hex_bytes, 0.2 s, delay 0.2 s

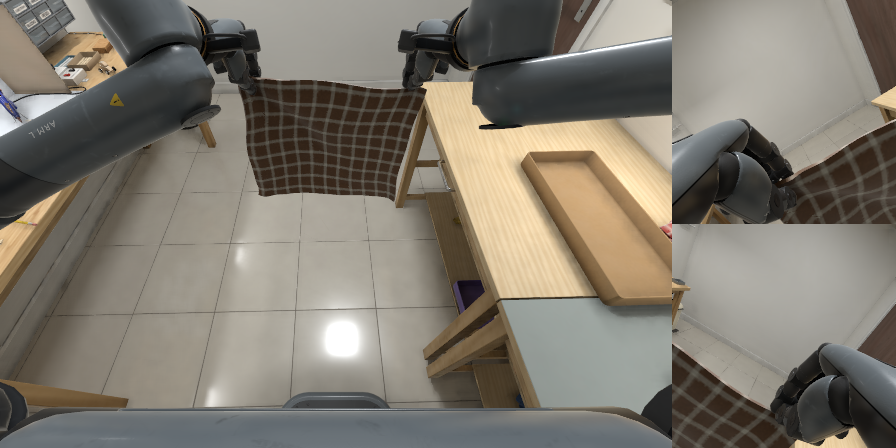R 129 253 475, -13 94 31, 4 -31 95, 0, tips 16 49 120, 24 54 124, 6 54 124, -14 43 57. L -144 252 475, 13 94 32, 4 31 -95, 0, tips 16 -40 122, 24 -58 125, 6 -55 124, -14 -43 57. Base. Head 0 54. Camera 629, 0 81 59, 100 0 0

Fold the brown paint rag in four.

800800800800800800FFF800800800800800800800800800800800800800800800800800800FFF8008008008008008008008008008008008009C4800800800800
